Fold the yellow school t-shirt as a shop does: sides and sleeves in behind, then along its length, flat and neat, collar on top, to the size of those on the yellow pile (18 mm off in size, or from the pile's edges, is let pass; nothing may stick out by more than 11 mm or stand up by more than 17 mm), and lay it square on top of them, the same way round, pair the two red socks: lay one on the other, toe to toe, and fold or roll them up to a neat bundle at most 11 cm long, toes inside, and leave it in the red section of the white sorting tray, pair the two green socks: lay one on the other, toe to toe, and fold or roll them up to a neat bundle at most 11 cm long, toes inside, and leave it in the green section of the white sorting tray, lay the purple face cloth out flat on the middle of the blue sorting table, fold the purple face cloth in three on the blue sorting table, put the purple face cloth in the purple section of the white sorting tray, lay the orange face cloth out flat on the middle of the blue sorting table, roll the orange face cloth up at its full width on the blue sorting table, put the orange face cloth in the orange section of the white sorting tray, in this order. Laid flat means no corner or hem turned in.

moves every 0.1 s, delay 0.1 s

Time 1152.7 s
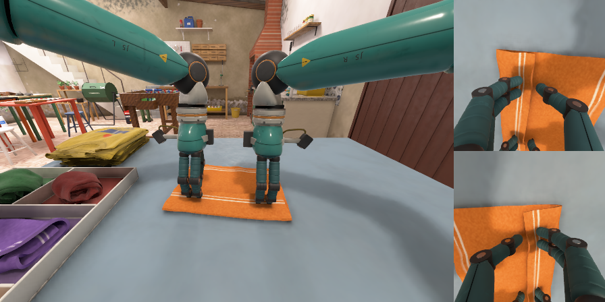C524 R520556321499599487491487401019t500482644i512518646m488519646e578483284 L483556326499599487508513599021t500519645i512481647m488480646e429474287 E500524

Lt500491497i500507498m500506498
R500500500 Lt500493498m500505499
Lt500497500i500503500m500503500
Lt500501501m500500501
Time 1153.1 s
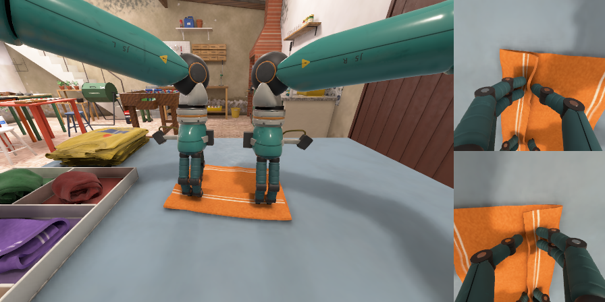C524 R520556321499599487491487401021t500481645i512518646m488519646e578483284 L483556326499599487509513599009t500512644i512487646m488484646e429474287 E500524

Lt500502501i500500501
Lt500502501
R500501500 L500501500
hold
R500502500 Li500499500
L500501500t500501501
Lm500499501
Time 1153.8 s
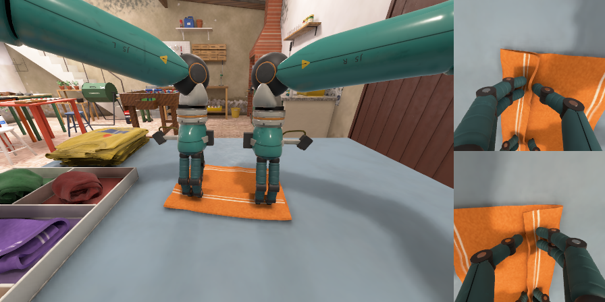C524 R520556321499599487491487401021t500481645i512518646m488519646e578484284 L483556326499599487508513599011t500514645i512487646m488484646e429475287 E500524

Rt500499500 L500502500
hold
L500501500
Rt500498501i500501500m500499501
R500501500
hold
Rt500497501i500503501m500501500
R500501499502500500500t500495501i500505501m500504500 L500501498501500500500t500501500i500499501
R500502498504499500500t500496501i500504501m500503500 L499501497503499501500t500502500i500498501
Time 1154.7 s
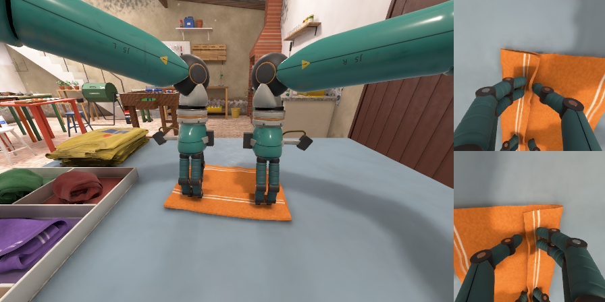C524 R519556321499599488491488401022t500480645i512519647m488519647e578484284 L483556326499599488508512599011t500514645i512487646m488484646e429475287 E500524

R500502497504499500500t500492500i500508500m500507500 L498500496503499501500t500507500i500493501m500495500
R500501497503500500500t500495500i500505500m500505500 L499501495502500500500t500503501i500497501m500499501
R500501497t500489500i500510500m500511500 L499501495502500500500t500511500i500489500m500491500
R500500497501500500500t500492501i500507501m500508501 L499501496502500500500t500505501i500494501m500495501
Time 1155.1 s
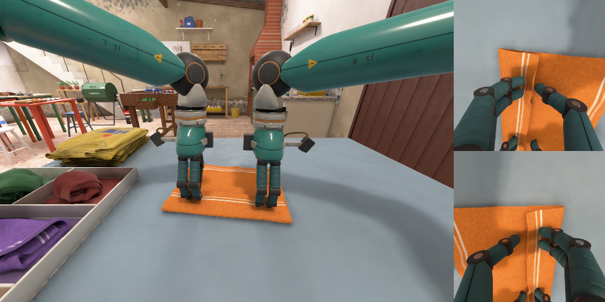C524 R519556320499600493492493401032t500475645i512524646m488523646e581483283 L482556324499600492508508599018t500519645i512483646m488483646e426473287 E500524

R500501496t500488500i500512500m500513500 L499501496t500514500i500485500m500486500
R500501497501500500500i500509500 L500501496501500500500t500507500i500491501m500491501
R500501497t500488500i500511500m500512500 L500501496501500500500t500514499i500484500m500484500
R500501497t500489500i500510500m500510500 L499501496t500509499i500489500m500489500
